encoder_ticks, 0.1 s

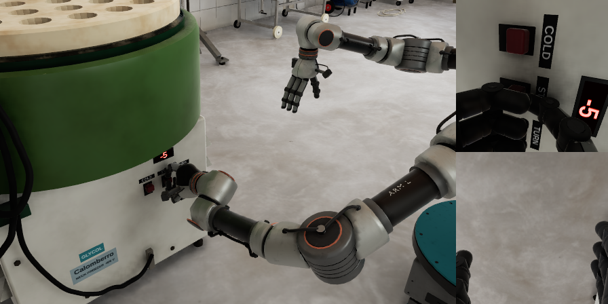R joints 81 -2 -68 65 71 -106 -27, 670 23 473, 0 0 -100, 0 100 0, 126, tips 0 -75 145, 23 74 147, 0 74 147, -23 74 147. L joints 27 59 -36 70 -81 6 -34, 735 539 374, 95 -4 -31, 31 -1 95, 0, tips 0 0 145, 23 -11 109, 0 -11 108, -23 -11 108. Torso joints 156. Camera -82 1077 1020, 63 -59 -51, -68 -73 0
2966,2023,1276,2786,2860,843,1736,126,0,-75,145,23,74,147,0,74,147,-23,74,147,2354,2719,1642,2844,1123,2113,1662,0,0,0,145,23,-11,109,0,-11,108,-23,-11,108,156

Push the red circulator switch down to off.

2966,2023,1276,2785,2860,844,1735,126,0,-75,145,23,74,147,0,74,147,-23,74,147,2338,2702,1668,2836,1138,2118,1625,0,0,-1,145,23,-12,109,0,-12,109,-23,-12,108,156
